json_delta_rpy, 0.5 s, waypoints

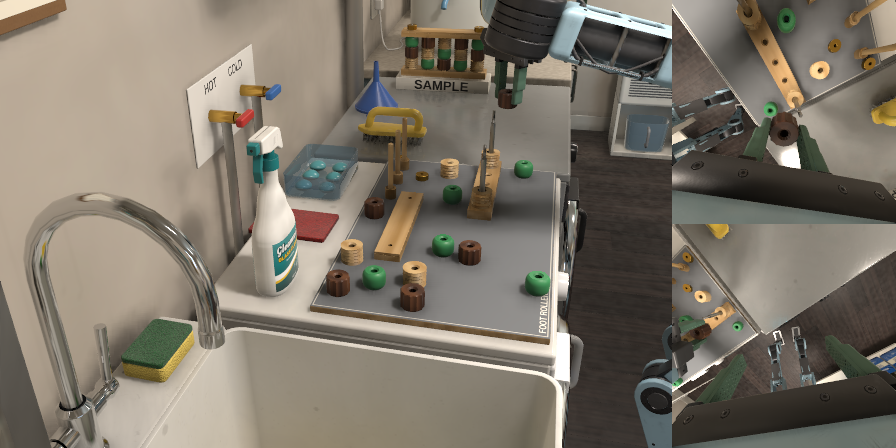R 428 -56 1173, 0 0 -100, 0 -100 0, 110. L 460 149 1037, 0 0 -100, 93 -36 0, 36. Base. Camera -92 1441 1509, 53 -69 -48, -80 -59 -3

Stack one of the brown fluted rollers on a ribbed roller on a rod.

{"right": {"position": {"x": 0.0, "y": -0.1, "z": 0.2}}, "left": {"position": {"x": 22.0, "y": 3.9, "z": -10.0}, "rotation": {"roll": 0.3, "pitch": -0.1, "yaw": -0.3}, "grip": 0.24}, "base": {"forward": -0.5, "left": 0.1, "turn_left": 0.0}}
